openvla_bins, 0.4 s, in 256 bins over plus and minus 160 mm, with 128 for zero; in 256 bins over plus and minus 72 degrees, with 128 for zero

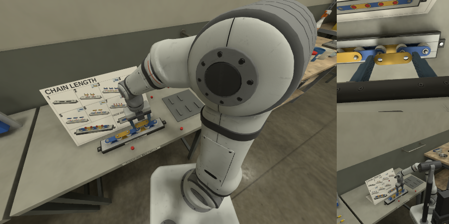R -139 56 596, 0 64 77, 88 -36 30, 74. Base. Camera 1434, 0 -64 -76

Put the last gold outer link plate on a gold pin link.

127 131 129 128 128 129 153 128 128 128
